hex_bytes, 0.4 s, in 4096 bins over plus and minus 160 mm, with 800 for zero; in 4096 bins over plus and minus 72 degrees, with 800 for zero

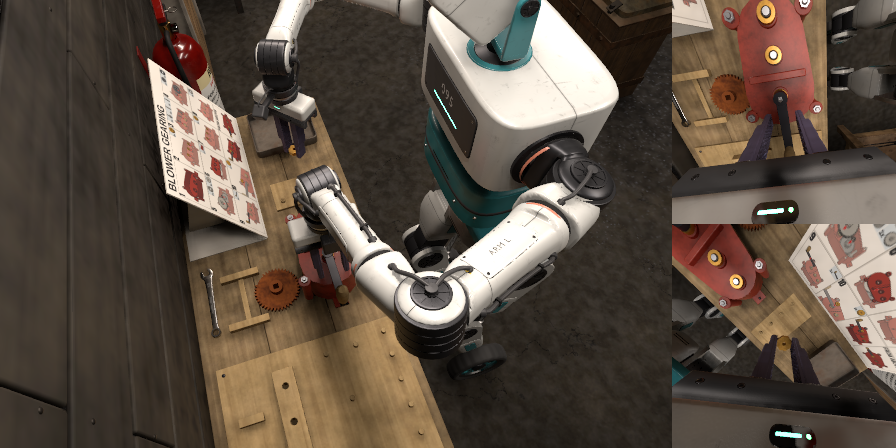R -158 850 739, 0 100 0, -85 0 53, 25. L -71 895 451, 2 100 -6, 96 0 28, 43. Base. Camera 1824, -6 85 53, 100 7 0

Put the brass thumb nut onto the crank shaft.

83A7B17FB8008007E4FFF7CE8037C280580F800918800800800
